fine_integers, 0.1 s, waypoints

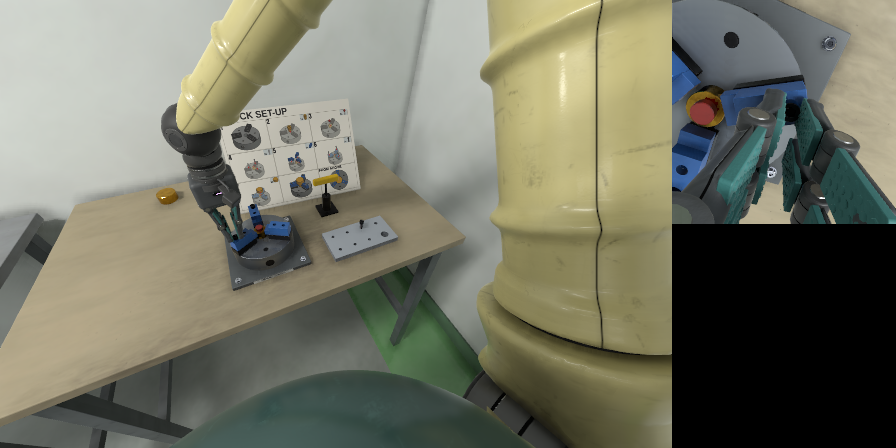R 588 53 123, -1 1 -100, -14 99 1, 11. Base. Head -21 44. Camera 127 -30 523, 67 -26 -69, -36 -93 0
58789,5341,12282,2254,-31227,-126,1080,0,0,0,-3635,7645

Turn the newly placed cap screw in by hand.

58568,4339,12159,-9083,-30107,7,0,-4,6,0,-3609,7645
